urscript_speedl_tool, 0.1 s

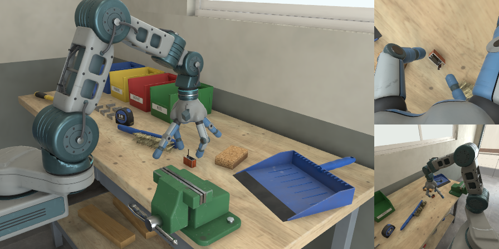R 18 448 981, 5 100 -4, -65 7 76, 64, tips 0 -41 158, 124 0 138, 0 42 157, -124 0 138. Camera 1404, 1 35 94, 100 -2 0

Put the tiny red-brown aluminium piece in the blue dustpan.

speedl(in_tool([0.002, 0.007, 0.027, 0.00, 0.00, 0.00]), a=5)
rq_move(153)
set_thumb([0.000, 0.000, 0.000])
set_index([0.000, 0.000, 0.000])
set_middle([0.000, 0.000, 0.000])
set_ring([0.000, 0.000, 0.000])
